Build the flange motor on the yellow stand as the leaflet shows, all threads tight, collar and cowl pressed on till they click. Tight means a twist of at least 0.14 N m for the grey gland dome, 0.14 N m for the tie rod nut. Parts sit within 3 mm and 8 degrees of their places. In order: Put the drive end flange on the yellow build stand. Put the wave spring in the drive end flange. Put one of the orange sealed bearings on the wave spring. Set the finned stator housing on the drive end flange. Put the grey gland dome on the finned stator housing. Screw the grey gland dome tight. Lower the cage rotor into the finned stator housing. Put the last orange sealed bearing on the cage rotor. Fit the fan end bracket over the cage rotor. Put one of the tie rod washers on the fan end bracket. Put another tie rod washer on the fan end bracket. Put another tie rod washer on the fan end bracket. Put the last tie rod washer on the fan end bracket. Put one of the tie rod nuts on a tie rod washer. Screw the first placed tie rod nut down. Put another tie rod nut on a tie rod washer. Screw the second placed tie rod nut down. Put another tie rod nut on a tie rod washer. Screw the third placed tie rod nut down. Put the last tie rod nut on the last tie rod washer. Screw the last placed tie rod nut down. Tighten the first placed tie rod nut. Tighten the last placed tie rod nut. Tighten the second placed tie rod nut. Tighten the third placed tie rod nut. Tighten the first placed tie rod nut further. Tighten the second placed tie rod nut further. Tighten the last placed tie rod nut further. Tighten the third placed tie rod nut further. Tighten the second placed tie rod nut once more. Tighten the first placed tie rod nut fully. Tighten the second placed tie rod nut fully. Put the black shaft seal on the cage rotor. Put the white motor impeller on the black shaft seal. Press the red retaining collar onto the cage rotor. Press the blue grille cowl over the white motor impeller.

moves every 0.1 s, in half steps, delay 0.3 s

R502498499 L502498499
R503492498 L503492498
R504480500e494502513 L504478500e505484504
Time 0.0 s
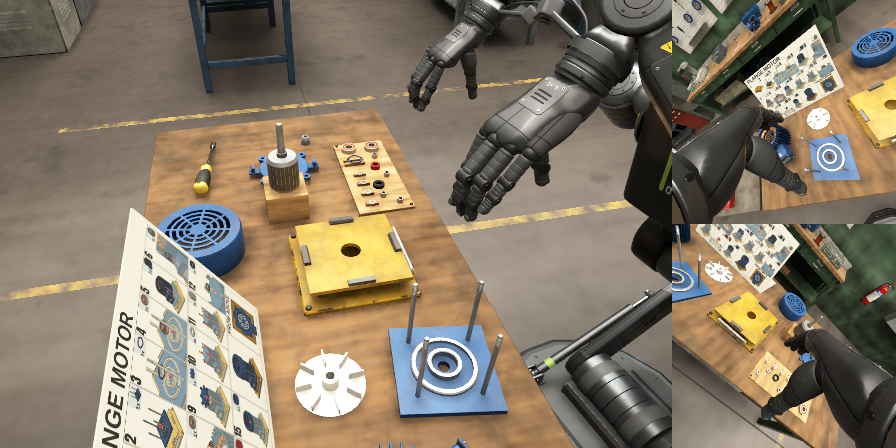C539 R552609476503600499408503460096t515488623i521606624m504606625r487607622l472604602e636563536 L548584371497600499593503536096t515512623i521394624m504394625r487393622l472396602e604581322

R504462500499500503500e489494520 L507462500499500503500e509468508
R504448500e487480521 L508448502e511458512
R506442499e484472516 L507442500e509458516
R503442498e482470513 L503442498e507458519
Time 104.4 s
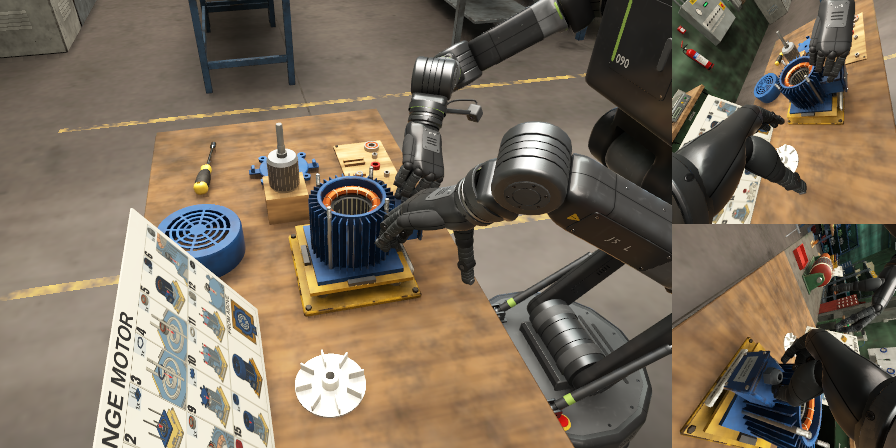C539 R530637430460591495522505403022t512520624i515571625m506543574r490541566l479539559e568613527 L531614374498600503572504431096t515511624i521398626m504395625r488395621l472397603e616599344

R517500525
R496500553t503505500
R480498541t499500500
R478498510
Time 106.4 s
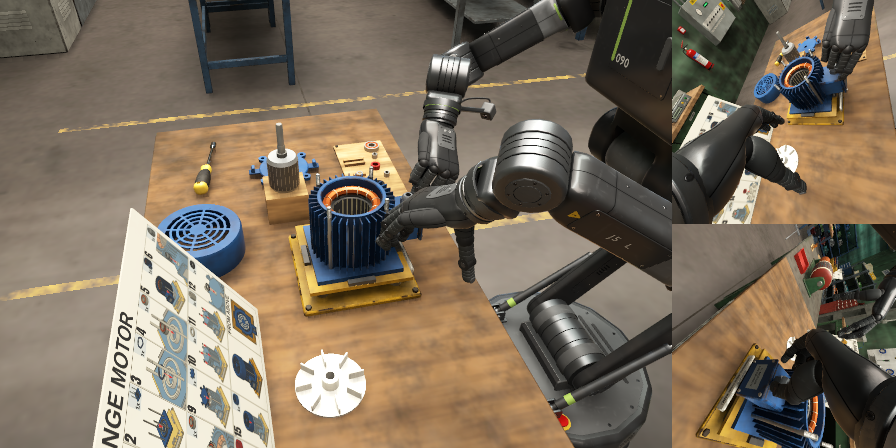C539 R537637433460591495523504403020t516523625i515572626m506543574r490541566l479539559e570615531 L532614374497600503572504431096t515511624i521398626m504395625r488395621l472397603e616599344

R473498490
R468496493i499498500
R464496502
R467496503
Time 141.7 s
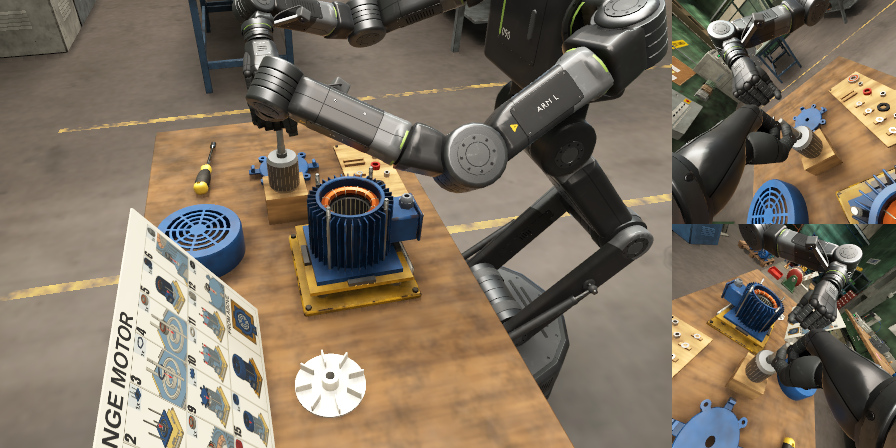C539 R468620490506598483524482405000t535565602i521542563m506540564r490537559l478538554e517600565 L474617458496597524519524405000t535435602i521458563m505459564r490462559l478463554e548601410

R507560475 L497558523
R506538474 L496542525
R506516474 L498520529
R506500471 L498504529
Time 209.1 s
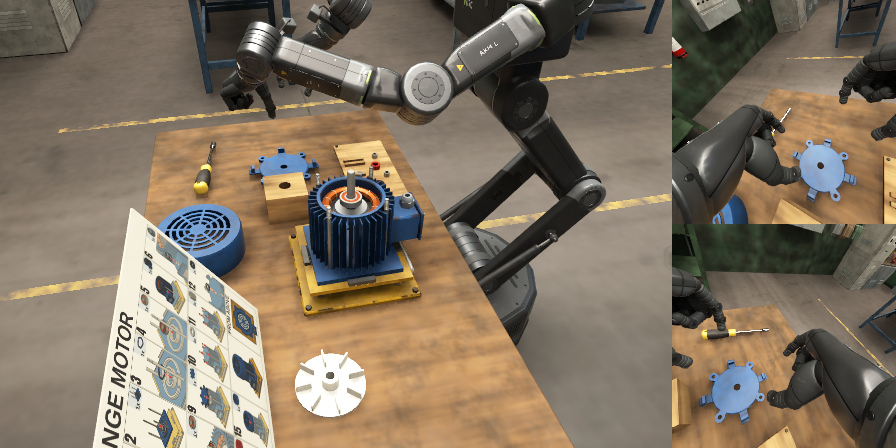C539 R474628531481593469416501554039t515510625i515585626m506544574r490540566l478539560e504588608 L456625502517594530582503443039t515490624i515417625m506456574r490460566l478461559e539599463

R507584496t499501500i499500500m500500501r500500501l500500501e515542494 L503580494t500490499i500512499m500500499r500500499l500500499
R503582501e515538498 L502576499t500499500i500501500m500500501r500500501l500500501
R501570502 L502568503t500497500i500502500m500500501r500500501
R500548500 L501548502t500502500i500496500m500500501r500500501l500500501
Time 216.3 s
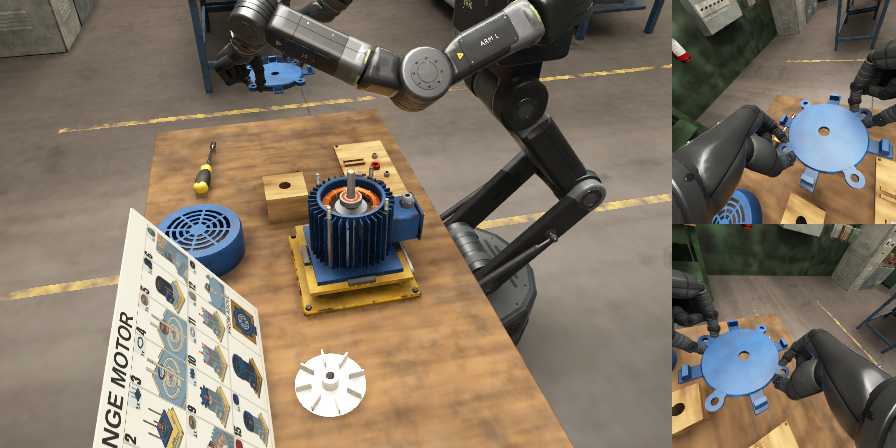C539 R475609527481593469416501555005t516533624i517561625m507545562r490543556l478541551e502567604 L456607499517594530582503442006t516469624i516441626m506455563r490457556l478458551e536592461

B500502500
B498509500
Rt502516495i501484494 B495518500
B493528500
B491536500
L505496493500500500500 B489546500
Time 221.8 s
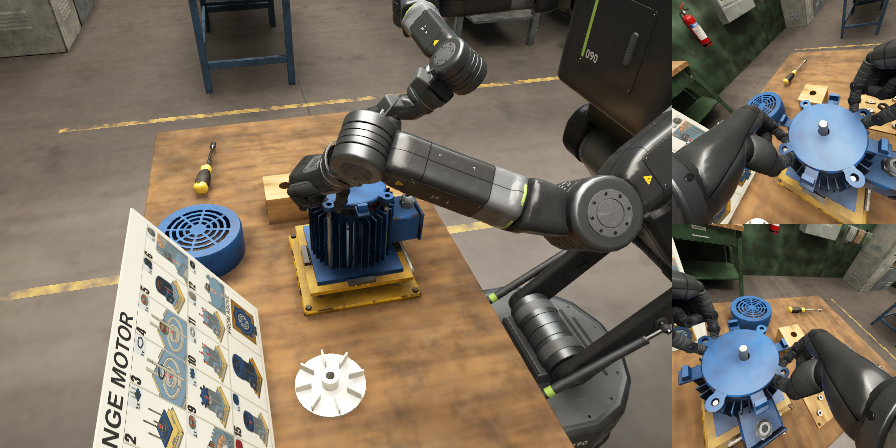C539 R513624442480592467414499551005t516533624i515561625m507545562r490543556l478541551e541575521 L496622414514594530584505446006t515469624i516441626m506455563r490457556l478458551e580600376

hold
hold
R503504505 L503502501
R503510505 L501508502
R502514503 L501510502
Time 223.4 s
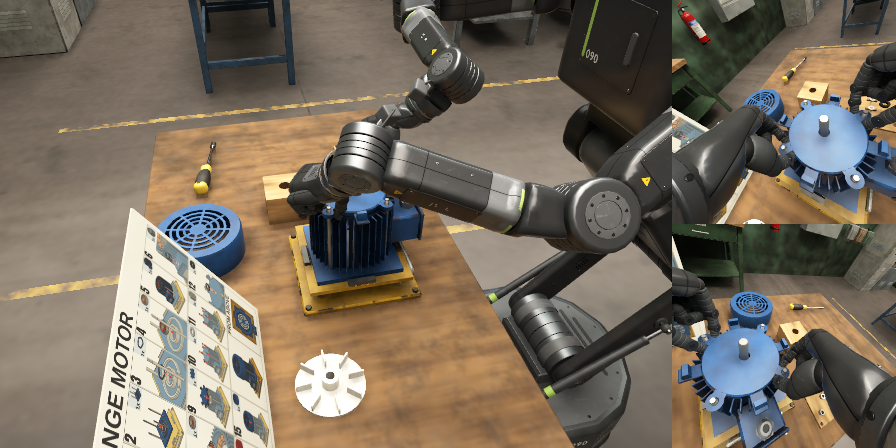C539 R513628442481593467414500550005t516532624i515561625m507545562r490543556l478541551e541577521 L495625414514594530584505446006t515469624i516441626m506455563r490457556l478458551e580602377

hold
Rt500515495i502485495 Li502515494
R502498503t500507498i501493498 Lt500492498i501507498
Rt500499500i500501500 Lt500501500i501500500
Li500499500
Rt500499500i500502500 L502496503t500502500i500499500
Rt500499500i500502500 Lt500501500i500498500
Rt500497500i500503500 Lt500503500i500497500
Rt500490500i500508500m500500502r500500503l501498502 Lt500508499i499489499m500500502r500502503l500501501
Rt500492500m500498507r500498506l500498505 Lt500508500i499486499m500501507r500502506l501502505
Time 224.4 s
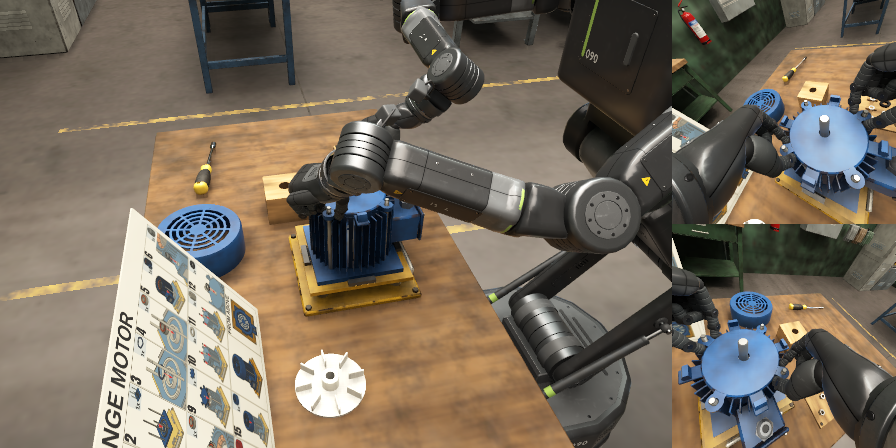C539 R513628443481593468414500551009t515530624i515563625m507545562r490543556l478541551e541577521 L495625414514594530584505446010t515472625i516439626m506455563r490457556l478458551e580602377

Rm500498508r500499503l500499504 Lt500504500i499489499m500501505r500502506l500502504
Rm500499508r500498505l500499503 Li500497500m500500506r500500503l501502506
Rm500501505r500498504l500500502 Lm500500505r500500502
Rm500501503 Lm500500505r500501503l501501504
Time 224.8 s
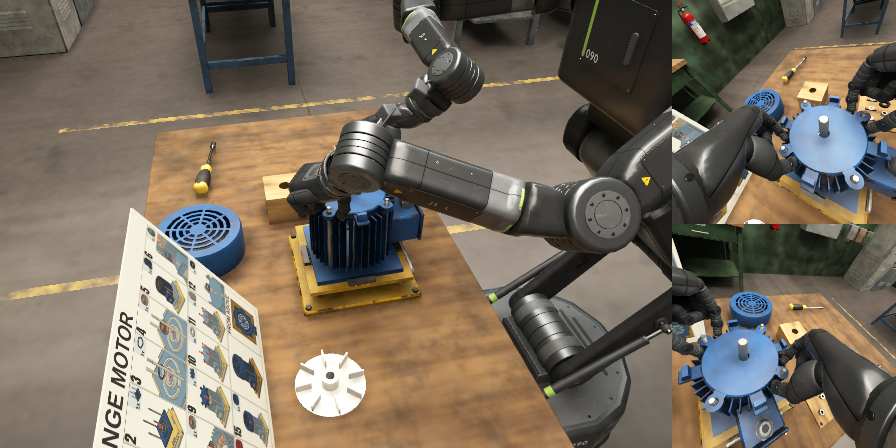C539 R513628443481593468414500551020t515522624i515571625m507543567r490542560l478539554e541577521 L495625414514594530584505446023t515479624i515428625m506456567r490459560l479460554e580602377

R504488502m500500502r500500502l501500502 L503490501i500501500l500500502
R504474502r500500502l501500502 L503478498r500500502
R501464502 L503466498r500499502
R500464500l500500502 L503464498i500501500
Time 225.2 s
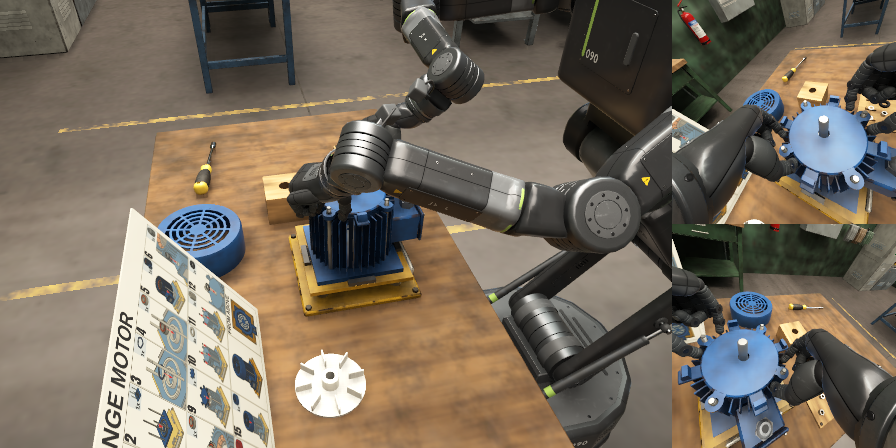C539 R513628443481593468414500551021t515521624i515572625m507544573r490540565l478539557e541577521 L495625414514594530584505446023t515479624i515427625m506456573r490460564l479461559e580602377

R500474500 L503472501m500500501r500500501
L501484502
hold
hold
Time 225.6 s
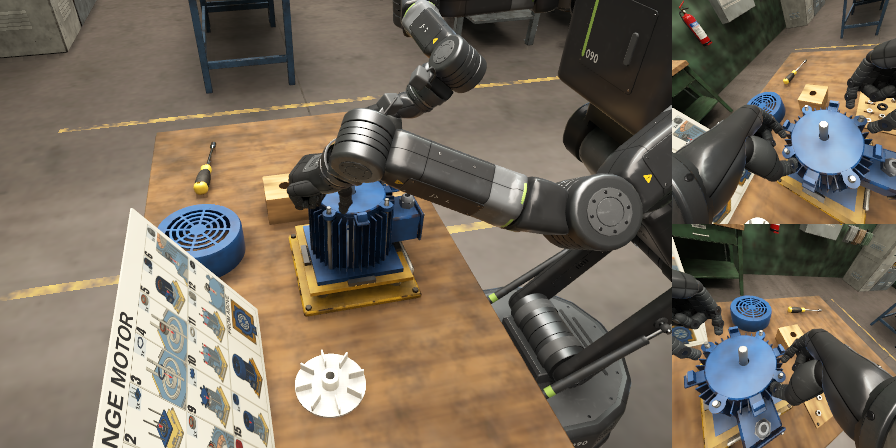C539 R513622443481593468414500551021t515521624i515572625m507543574r490540566l479539559e541574521 L496619413514594530584505446023t515479624i515427625m506456574r490460566l479461559e580599376

R502496503 L504498500498500501500
R502488508502492499500 L520496486495502503500
R503480512502480499500i500501500 L538492469491506505500
R504484519503472498500t500501500i499500500 L559486443487508510500
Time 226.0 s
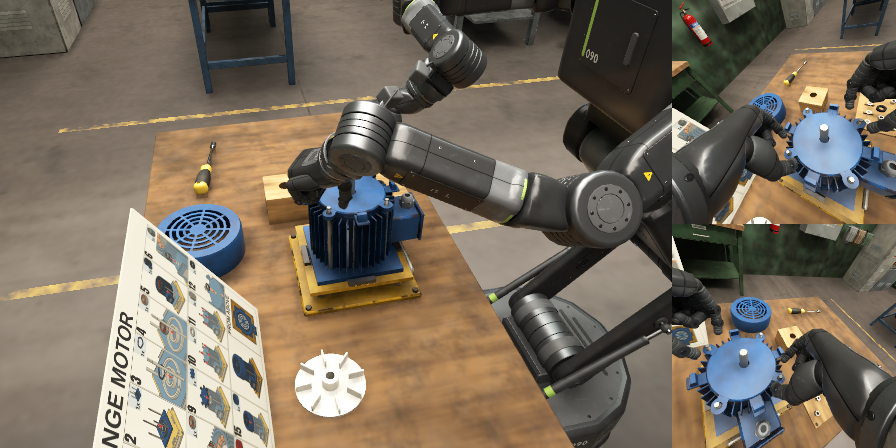C539 R513621443481593468414500551021t515521624i515572625m507543574r490540566l479539560e541574521 L496618413514594530584505446022t515479624i515427625m506456574r490460566l479461559e579599376

R504496523505466497500i500501500e501486555 L578482423484512512500
R503506526508462498500t500505499i500496499m500500499r500500499l500500499e504490555 L595480408480514514500
R502510524506462499500t500501500i500499500m500501500l501500500e506494554 L602478404480514514500
R502514524505462497500t500504500i500497500 L599476404480514514500
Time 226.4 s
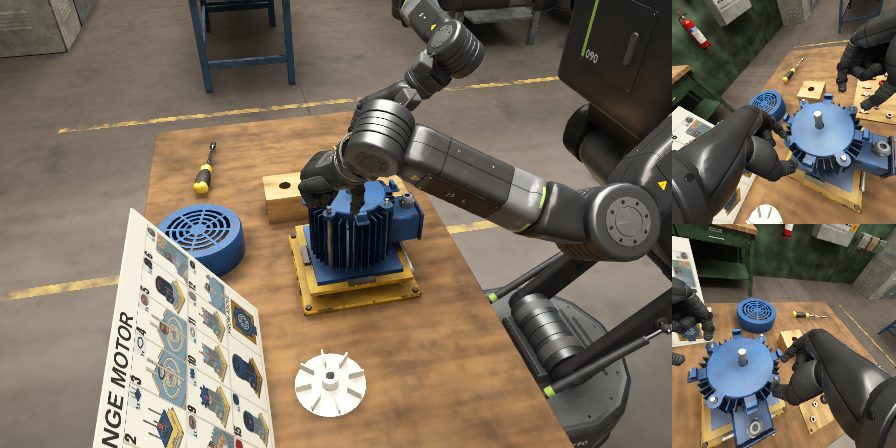C539 R514619444485593467408500540021t515521624i515572625m507543574r490540566l479539560e541572526 L502617407511596524582505443022t515479624i515427625m506456574r490460566l479461559e585601370

R502516527506458499500t500499501i500501501 L589480410482512513500
R501520534509446499500t500502500i500498500 L569482431487510510500
R502526540512434500500t500508498i501492498m500500497r500501498l500500498 L546490455491508505500
R503532545514426501500t499500500i500499500m499500500r500500501l499500500e524496574 L523494480
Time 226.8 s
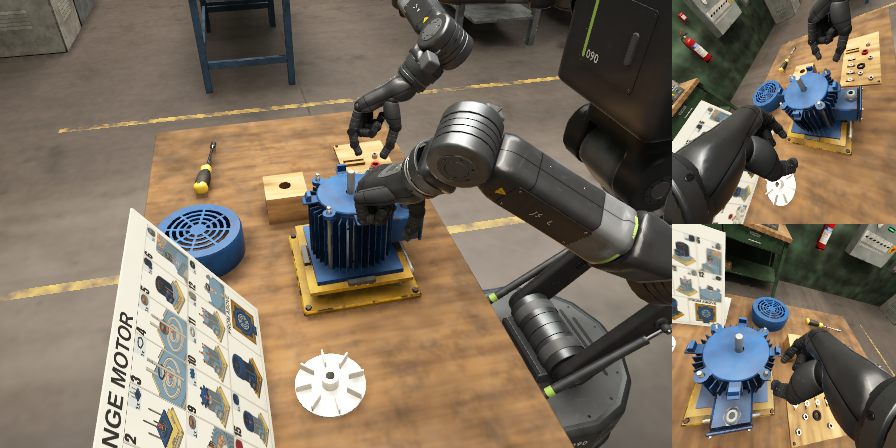C539 R514621449495595469401500514018t515524624i515571625m507544574r490540566l479539559e542571538 L522613388503600509576504435022t515479624i515428625m506456574r490460566l479461559e603602353

R505534545513422502500t500499500i500500501r500500501l500500501e527494570 L509496495498502501500
R506532547512420505500i499503501m500500502l500500501e526490561
R508530546511422507500i499499500e523492549
R505530545510422510500t500504499i500496499r500500499e520490539
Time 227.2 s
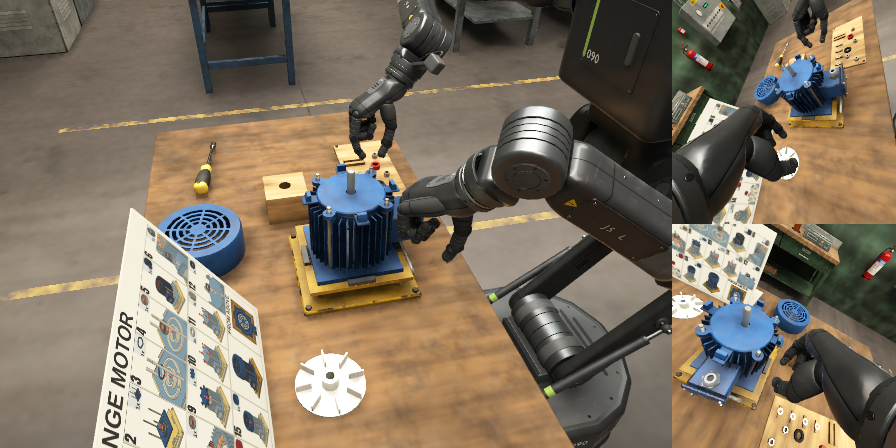C539 R515627456507597478404501471011t515529623i516566624m506544572r490540565l479539558e546571552 L532611377498600503572504431022t515479624i515428625m506456574r490460566l479461559e614601346

R504532544510422510500t500501500i500498500r499500500e514490524
R504540544509424511500t500503500i500497500e510500517
R507548540506428510500t500499501i500500501e509516516
R509572536503440510500t500502500i500497500e507542508
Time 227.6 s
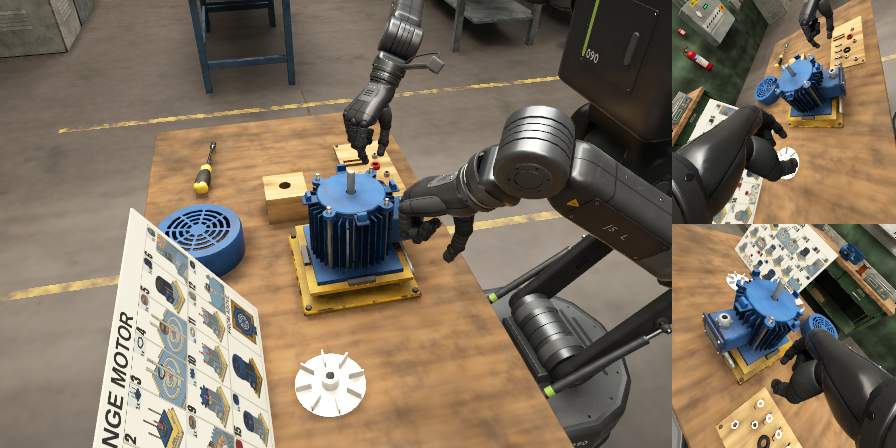C539 R517635467511599494439502421013t515527624i515567625m506544574r490540566l479539559e551569564 L532611377497600502572504431022t515479624i515428625m506456574r490460566l479461559e614600346

R511592526502454508500t500499500i500501500r501500500e503554498
R509588516501474506500e500548493
R507568508
R503534501
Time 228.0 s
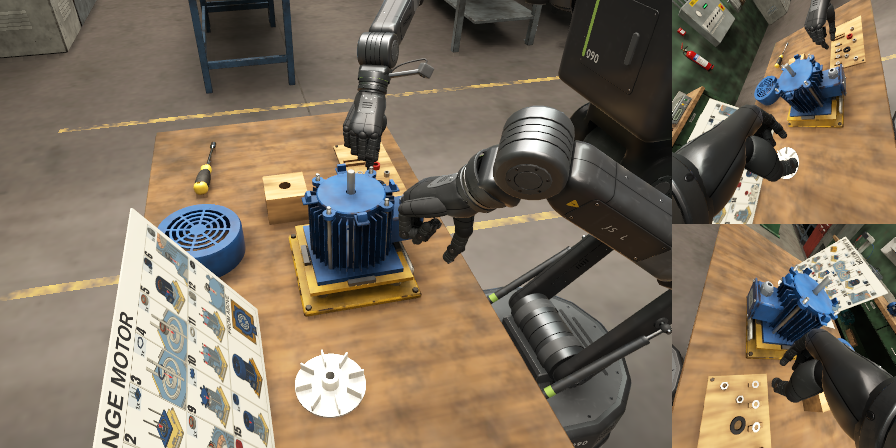C539 R518645474506600501477502403012t515528624i515566626m506544574r490540566l479539559e553572566 L532611377497600502572504431022t515479624i515428625m506456574r490460566l479461559e614601346

R503512501
hold
hold
hold
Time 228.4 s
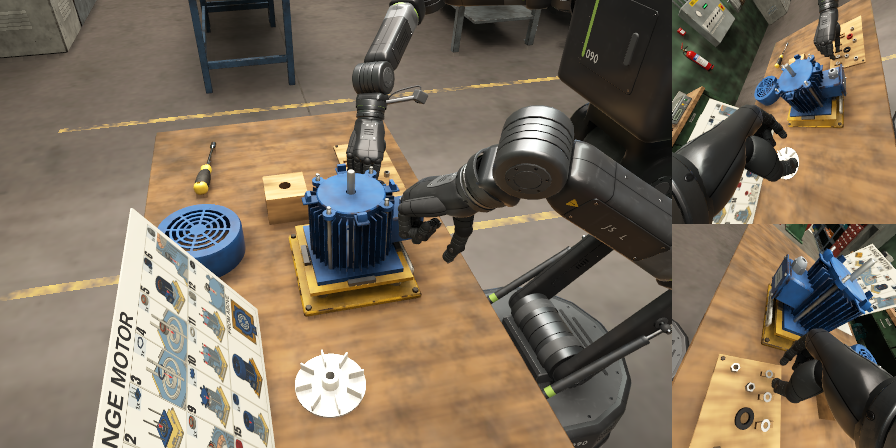C539 R519659476503600502488503401013t515527624i515566625m506544574r491540566l479539559e553580564 L532611377497600502572504431022t515479624i515428625m506456574r490460566l479461559e614601346

hold
hold
hold
hold
R502498499
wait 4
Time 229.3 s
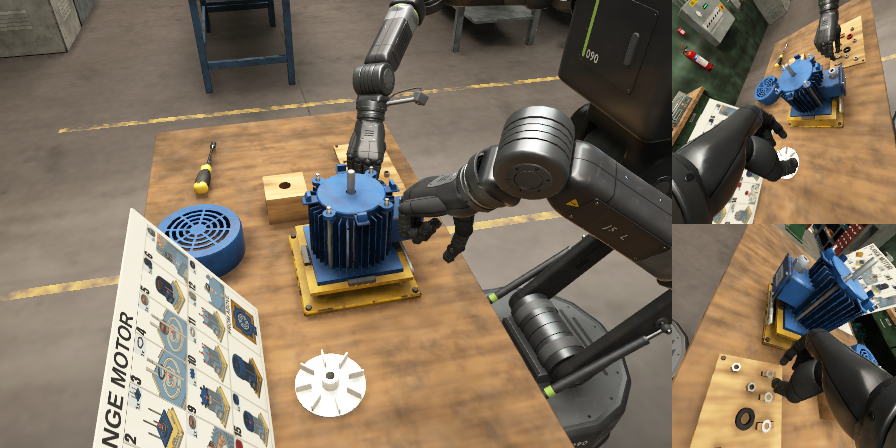C539 R519660475503600502488503401013t515527624i515566625m506544574r491540566l479539559e553580564 L532611377497600502572504431022t515479624i515428625m506456574r490460566l479461559e614601346

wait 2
R502510499500488500500
R502522499500476500500
R502534499500474500500
R502538499500480500500
R503536501500488500500
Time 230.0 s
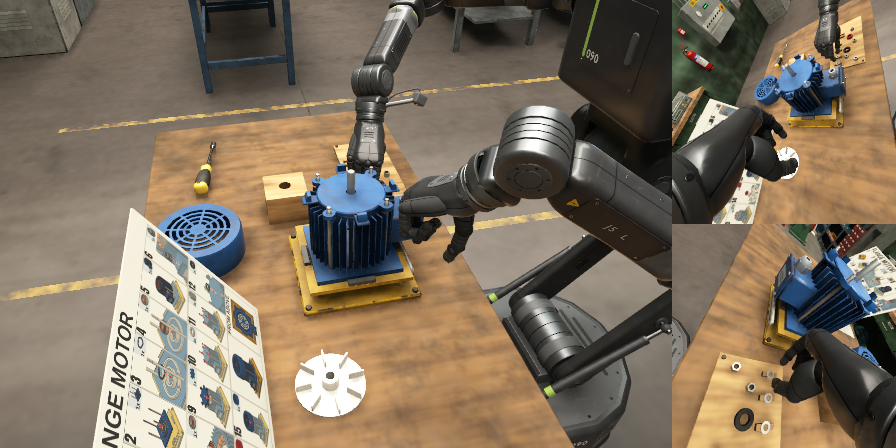C539 R519661475503600503493503400013t515527624i515566625m506544574r491540566l479539559e552581564 L532611377497600502572504431022t515479624i515428625m506456574r490460566l479461559e614601346

R503528501
R503516501
hold
hold
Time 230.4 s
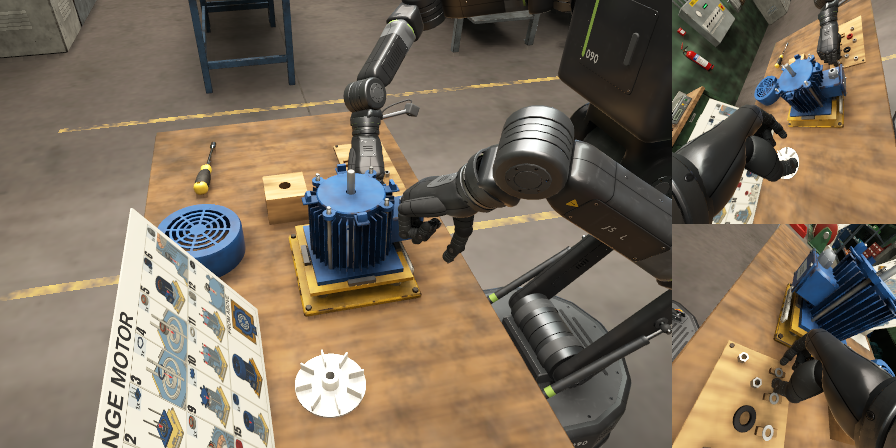C539 R519669475503600503506503400013t515527624i515566625m506544574r491540566l479539559e552589560 L532611377497600502572504431022t515479624i515428625m506456574r490460566l479461559e614601346

hold
Ri499501500
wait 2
R501502502
R499502503
Ri499502501
Rt500501501
hold
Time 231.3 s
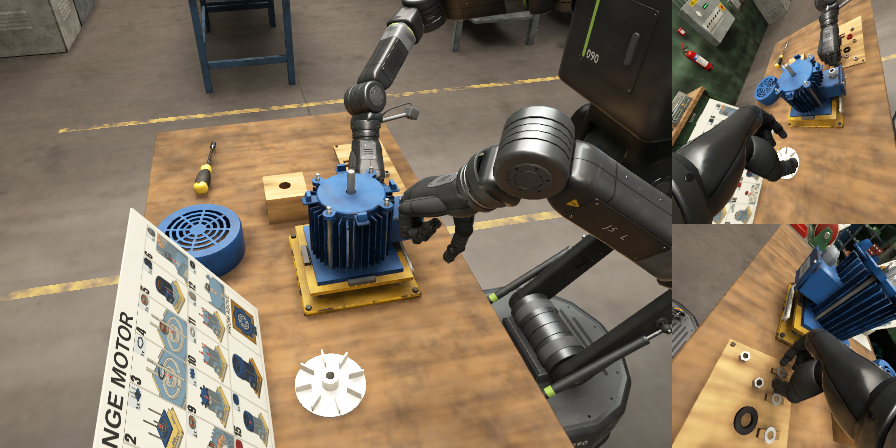C539 R519670475502600503506503400013t515527624i515565625m506544574r491540566l479539559e552589560 L532611377497600502572504431022t515479624i515428625m506456574r490460566l479461559e614601346

hold
hold
Rt499499499i500502500
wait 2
Rt500503500i500498500
Rt500504500i500496500
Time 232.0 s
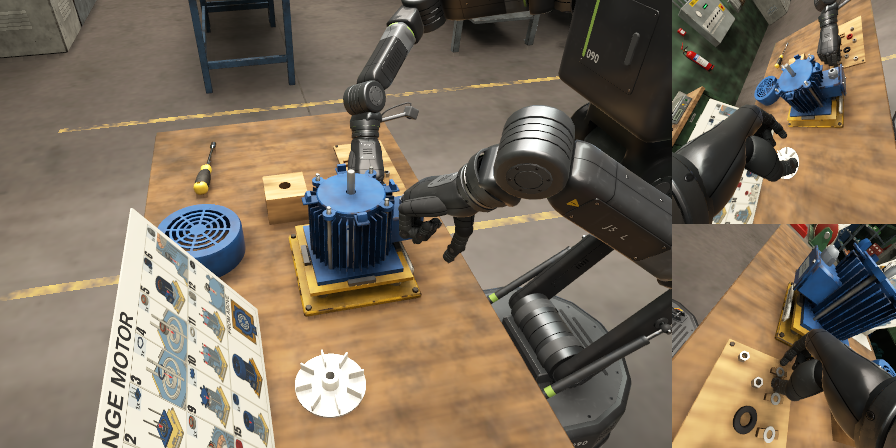C539 R519670475502600503506503400012t516528625i515566626m506544574r491540566l479539559e552589560 L532611377497600502572504431022t515479624i515428625m506456574r490460566l479461559e614601346

Ri500495500
Rt500504500i501495500
Rt500503500i501494500 L501498502
Rt500503500
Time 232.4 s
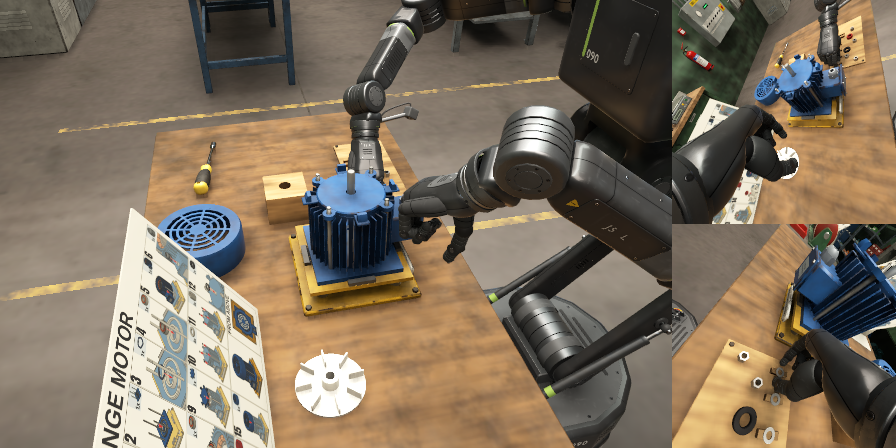C539 R519670474502600502506502400009t515530624i515564626m506544574r491540566l479539559e552589560 L532611377497600502572504431022t515479624i515428625m506456574r490460566l479461559e614601346

Rt500501500i500495499
Rt500505499i501491498m500500498r499500498l500500498
Rm500500497r500500497
Rt500506499i501493498m500500497l501500497
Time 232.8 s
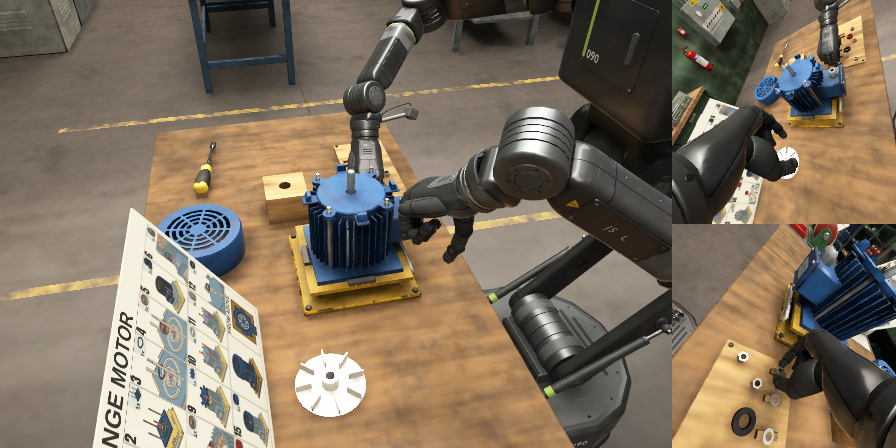C539 R519669474502600502506502400005t515533624i515561626m506544574r491540566l479539559e552589560 L532611376497600502572504431022t515479624i515428625m506456574r490460566l479461559e614601346

Rt501507499i501493498m500500497r500500497
Rm500500497r500500497l501501498
Rt501506498m500500497l500501498
Rt501505498i501494498m500500497r500501498
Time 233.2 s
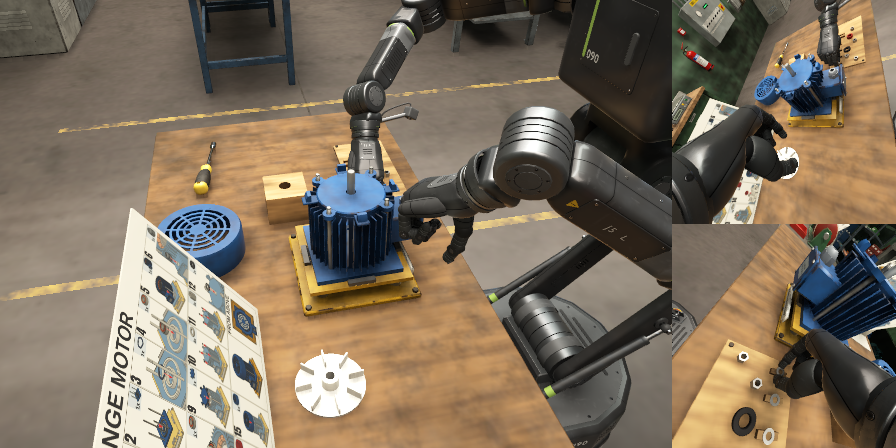C539 R519669474502600502506502400003t515533624i516559626m507544571r490540563l479539557e552589560 L532611376497600502572504431022t515479624i515428625m506456574r490460566l479461559e614601346

Rt501504499i501495499m500500499
Rt501503499i501496499r499501500
Rt501506498i501494498
hold
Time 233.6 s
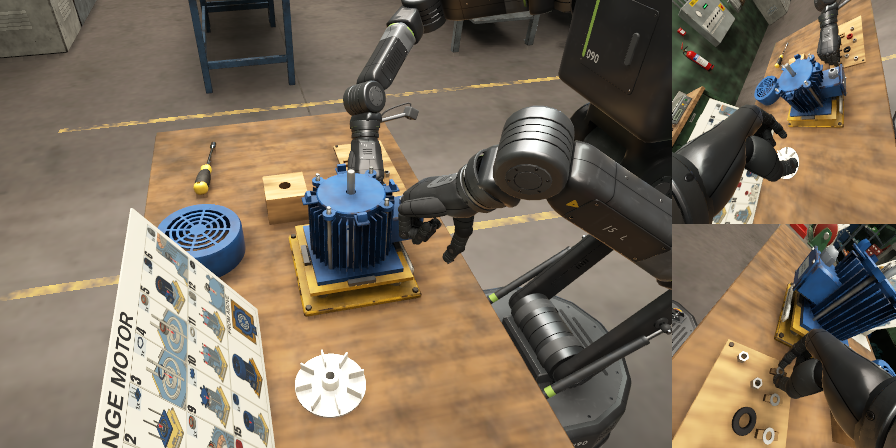C539 R519669474502600502506502400003t515534624i516560626m507544568r490540560l479540555e552589560 L532611376497600502572504431022t515479624i515428625m506456574r490460566l479461559e614601346

Ri501493498m500500499r500501499
Rl500500499
hold
hold
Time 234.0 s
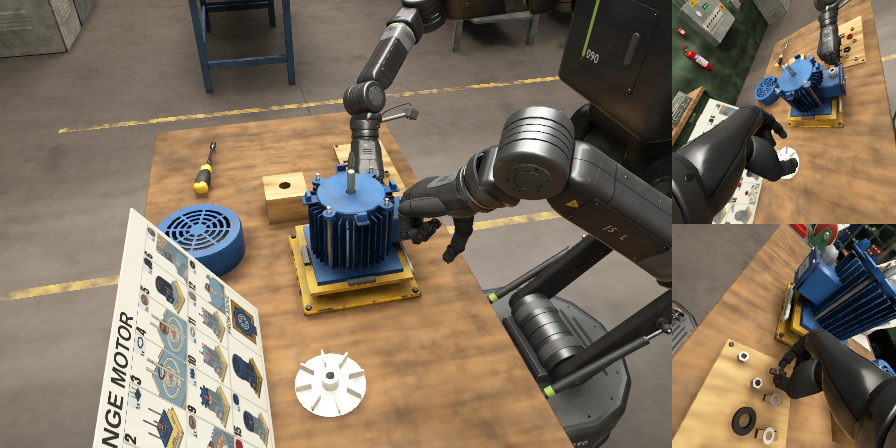C539 R519670474502600502506502400003t515534624i516560626m507544568r490541560l479540555e552589560 L532611377497600502572504431022t515479624i515428625m506456574r490460566l479461559e614601346

R503490505m500500499r500500499
R503478505
R502466503e497476506
R503468501e499480505
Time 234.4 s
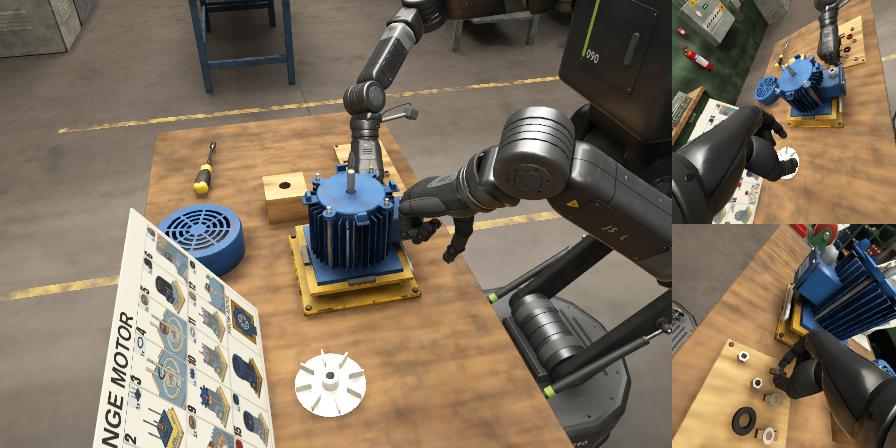C539 R519669475503600503506503400003t515534624i516559626m507544567r490542559l478540554e552589560 L532611377497600502572504431022t515479624i515428625m506456574r490460566l479461559e614601346

R501478502e497484502
Re497494499
hold
hold
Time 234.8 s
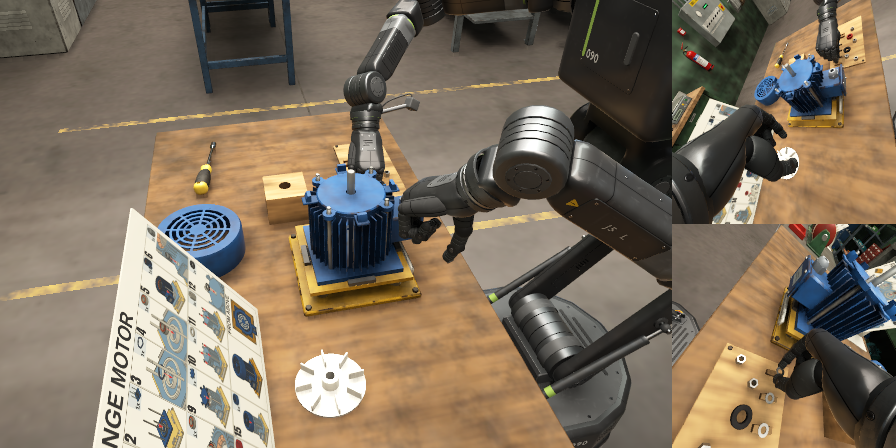C539 R519664475502600503506503400003t515534624i516559626m507544566r490541559l478540554e552585561 L532611377497600502572504431022t515479624i515428625m506456574r490460566l479461559e614601346

R500474500
R498446501
R500406500
R503380498e501442518
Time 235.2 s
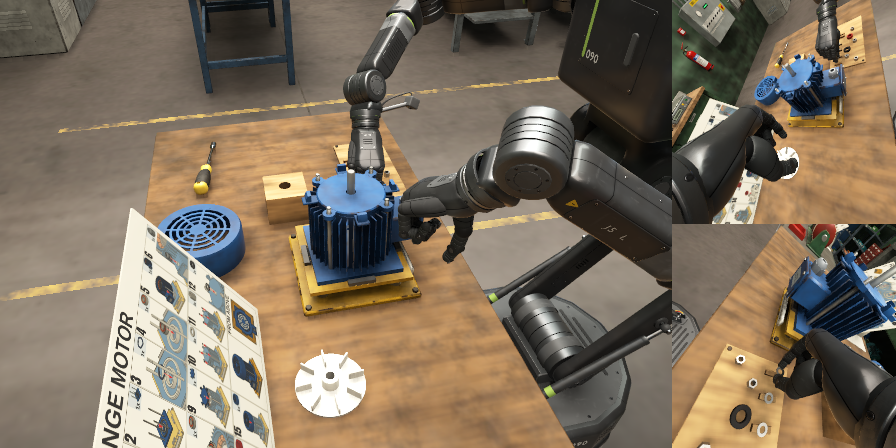C539 R519664475503600503506503400003t515534624i516559626m507544566r490541559l478540554e552585561 L532611377497600502572504431022t515479624i515428625m506456574r490460566l479461559e614601346

R500360493e500432512
R494358485e495434499
R484370461e483444471
R473386433e470450439
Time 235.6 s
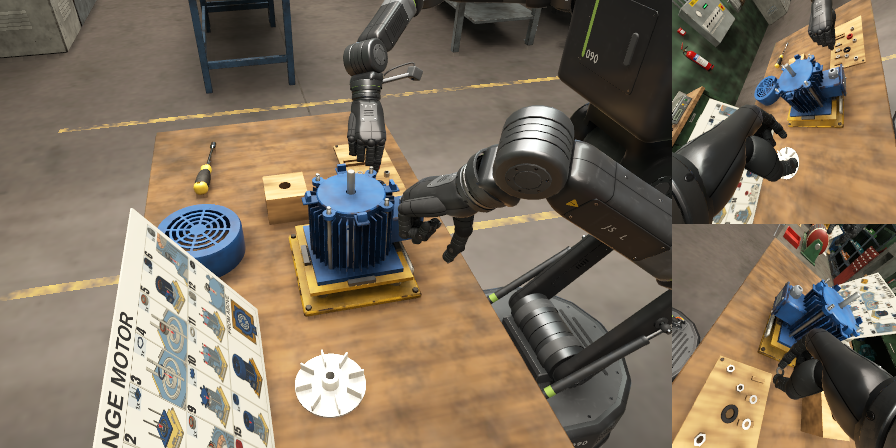C539 R519640474502600503506503400003t515534624i516559626m507544566r490541559l478540554e552573565 L532611377497600502572504431022t515479624i515428625m506456574r490460566l479461559e614601346

R462408402e459458404
R457440386e458474383
R454456376e464484369
R456466375e475490364
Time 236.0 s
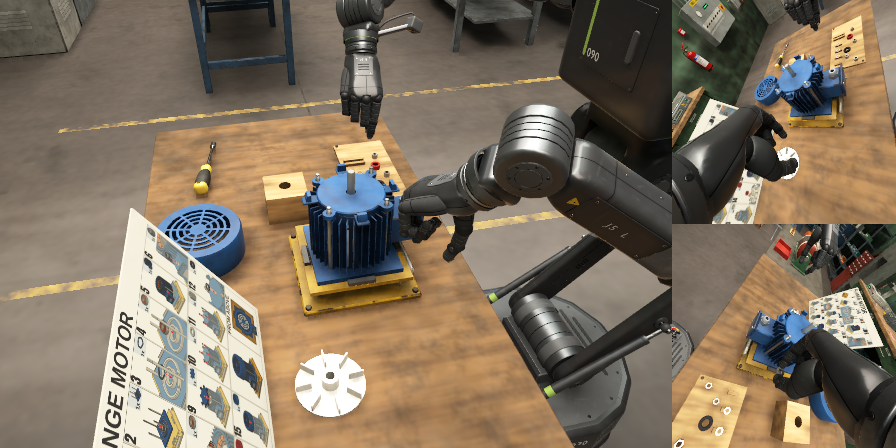C539 R514618465502600503506503400003t515534624i516559626m507544566r490541559l478540554e549564559 L532611377497600502572504431022t515479624i515428625m506456574r490460566l479461559e614600346

R459476381
R463482392
R465492403
R467502411
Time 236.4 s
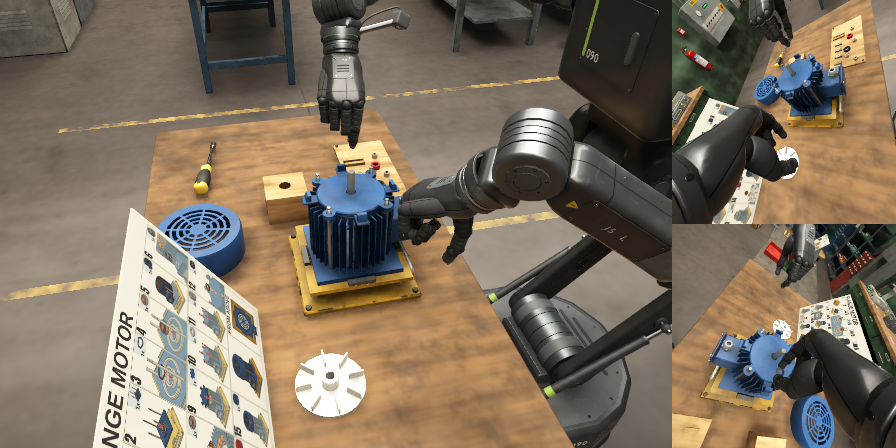C539 R505610439503600503506503400003t515534624i516559626m507544566r490541559l478540554e542560533 L532611376497600502572504431022t515479624i515428625m506456574r490460566l479461559e614601346

R474532423
R482560441
R489570469499500503500
R497560490
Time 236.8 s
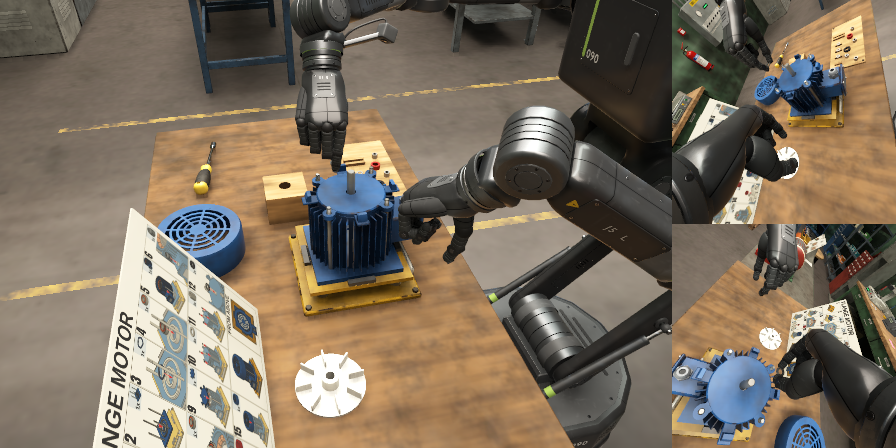C539 R498609418503600503506503400003t515534624i516559626m507544566r490541559l478540554e543562505 L532611376497600502572504431022t515479624i515428625m506456574r490460566l479461559e614601346

R499534503
R501512506
hold
hold
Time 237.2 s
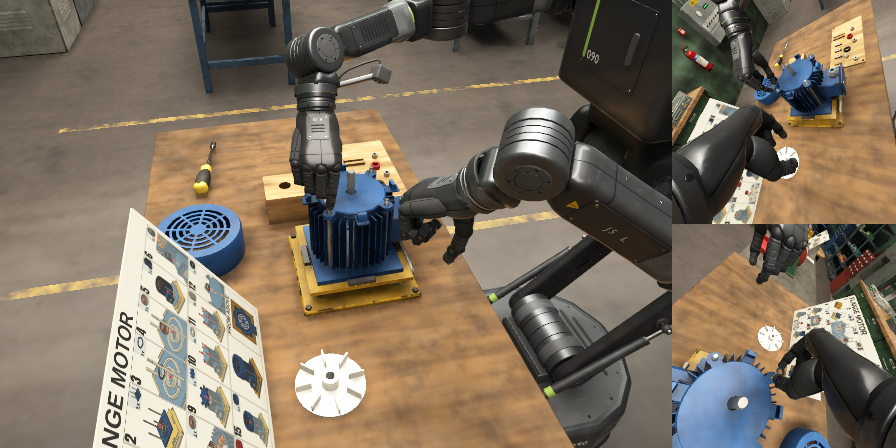C539 R496622412503600503506503400003t515534624i516559626m507544566r490541559l478540554e549571489 L532611376497600502572504431022t515479624i515428625m506456574r490460566l479461559e614601346

hold
R504498502
hold
hold
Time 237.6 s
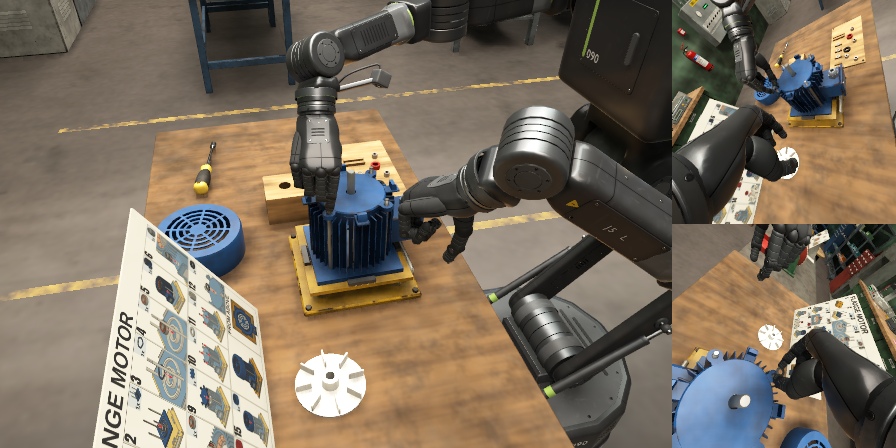C539 R496623412502600503506503400003t515534624i516559626m507544566r490541559l478540554e549571489 L532611376497600502572504431022t515479624i515428625m506456574r490460566l479461559e614601346

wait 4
R503498505
hold
hold
hold
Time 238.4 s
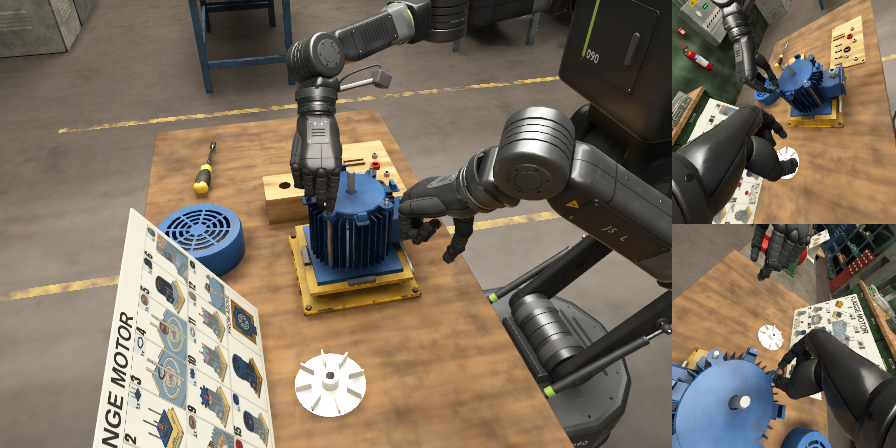C539 R496623412502600503506503400003t515534624i516559626m507544566r490541559l478540554e548571490 L532611376497600502572504431022t515479624i515428625m506456574r490460566l479461559e614601346

R503506505
R504514507
R504512507
hold
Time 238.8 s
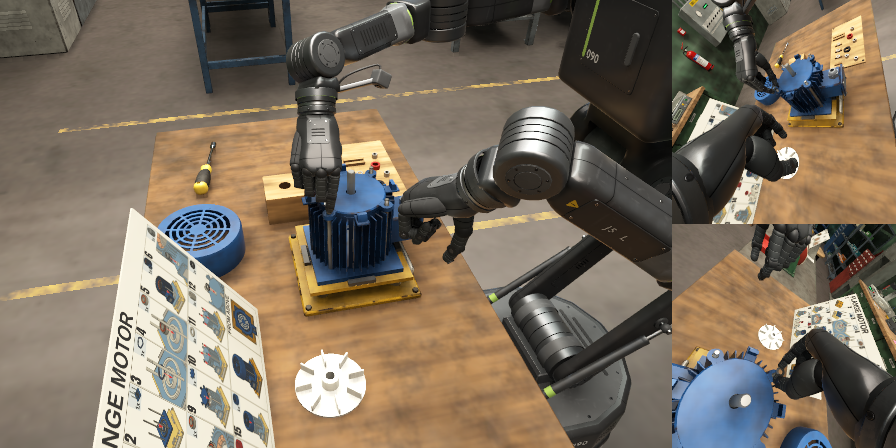C539 R496623412502600503506503400003t515534624i516559626m507544566r490541559l478540554e548571490 L532611376497600502572504431022t515479624i515428625m506456574r490460566l479461559e614601346

R502498503
hold
hold
hold
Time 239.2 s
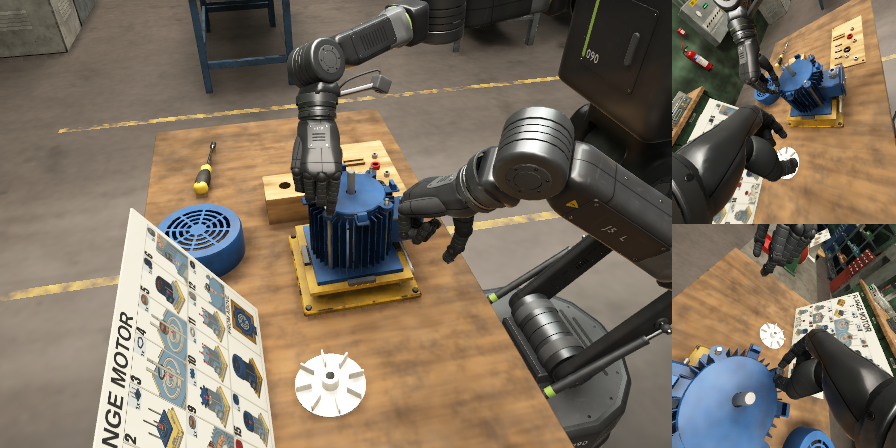C539 R496625413502600503506503400003t515534624i516559626m507544566r490541559l478540554e548572491 L532611376497600502572504431022t515479624i515428625m506456574r490460566l479461559e614601346

hold
Rt500503499i500497499
Rt500499500i500499500
Ri500501500
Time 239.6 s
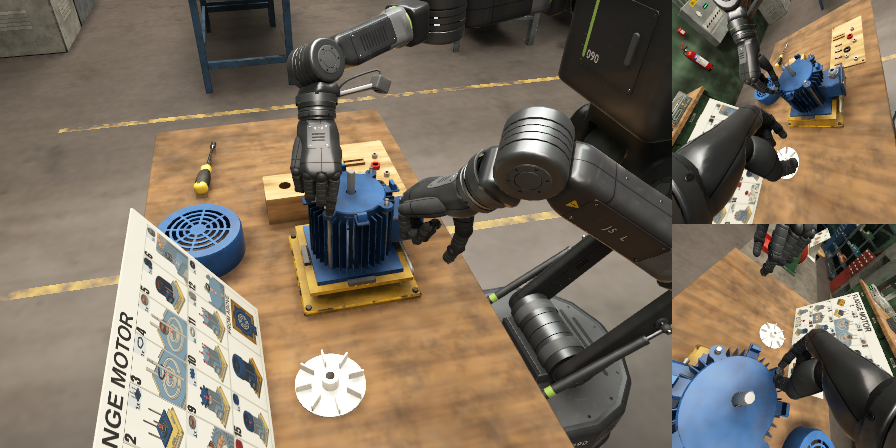C539 R496625413502600503506503400003t515534624i516559626m507544566r490541559l478540554e548572491 L532611376497600502572504431022t515479624i515428625m506456574r490460566l479461559e614601346

Rt500499500i500502500
Rt500498500i500503500
Rt500497500
Rt500497500i499505500m500500501r500500501l500500501
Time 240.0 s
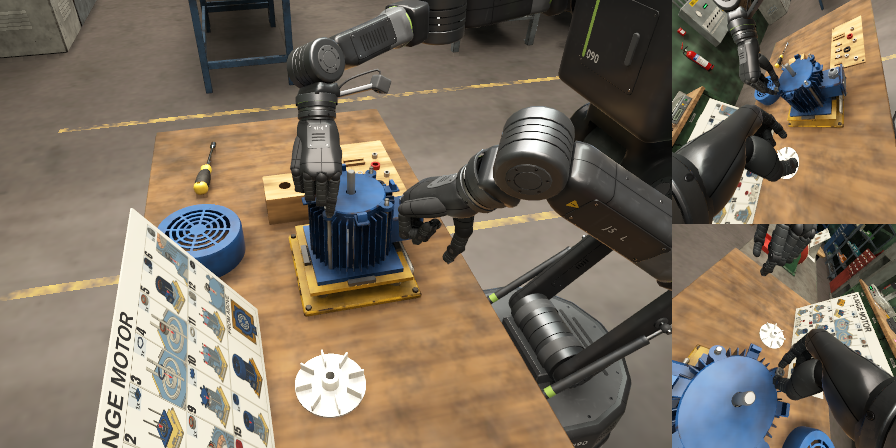C539 R496625413502600503506503400005t515532624i516561626m507544566r490541559l478540554e548572491 L532611376497600502572504431022t515479624i515428625m506456574r490460566l479461559e614601346

Rm500500502r500500502l500499502
Ri499502499m500501504r500500503l500499504
Rr500500503l501499504
Rm499500502r500500503l501500503
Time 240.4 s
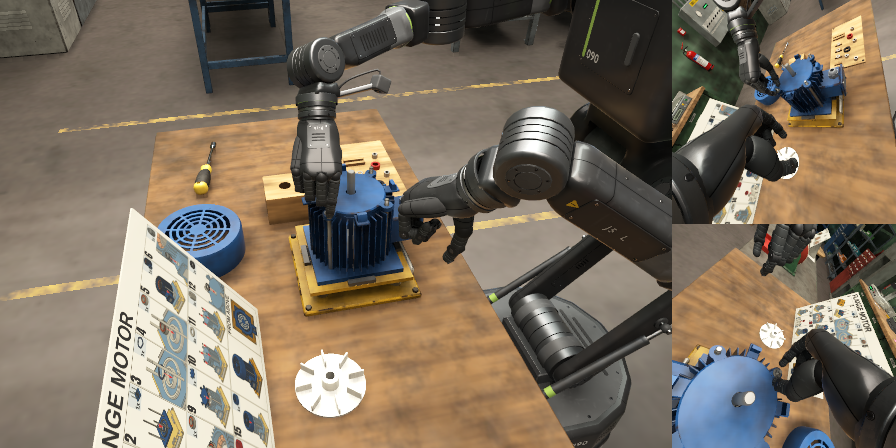C539 R496625413502600503506503400010t515529624i515564626m507544567r490541559l478540554e548572491 L532611376497600502572504431022t515479624i515428625m506456574r490460566l479461559e614601346

Rm499500502
Rr500500502l500500501
Rm500500502l500500501
hold
Rm500500502r500499501
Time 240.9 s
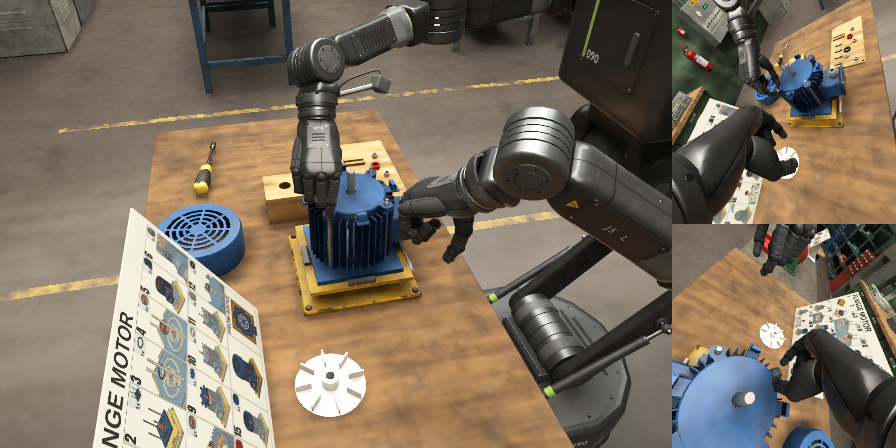C539 R496625413502600503506503400011t515529624i515566625m506545572r490541565l479539559e548572491 L532611376497600502572504431022t515479624i515428625m506456574r490460566l479461559e614601346

hold
Rm500499501r500499501
Rm500499501
R503486505
R504464507
R508440521e484462537
R515424547e472450580
R523430577t500499500e469454615
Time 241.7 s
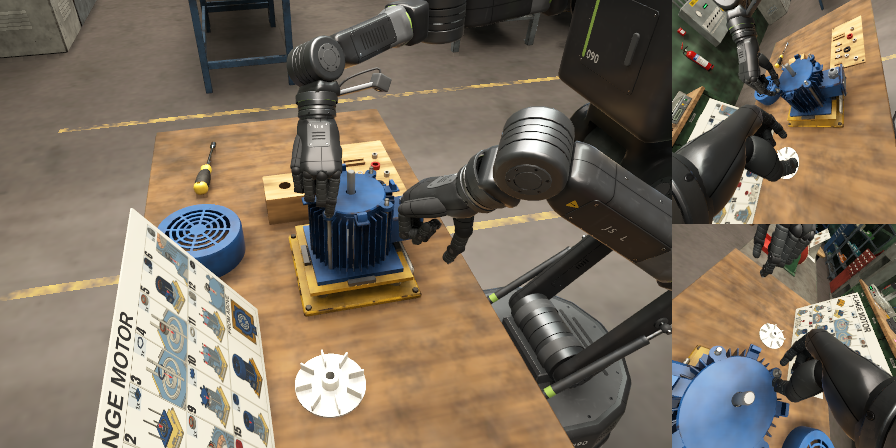C539 R496624413502600503506503400011t515529624i515566625m506544574r490540566l479539559e548572491 L532611376497600502572504431022t515479624i515428625m506456574r490460566l479461559e614601346

R529454599e475466630
R531482614
R534502623
R537510629
